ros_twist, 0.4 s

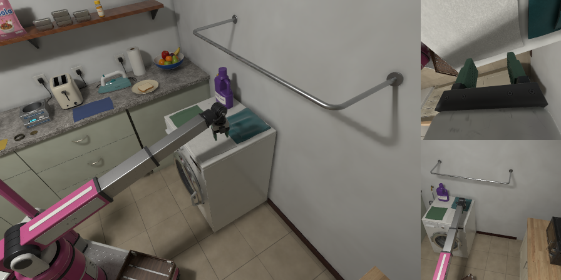R 644 792 951, 0 0 -100, 85 53 0, 59. Camera 915 -167 1860, -24 69 -68, 96 25 -9

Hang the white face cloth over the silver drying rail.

twist: {linear: {x: -0.065, y: 0.158, z: -0.058}, angular: {x: 0.00, y: 0.00, z: 0.41}}
gripper: {position: 0.059}
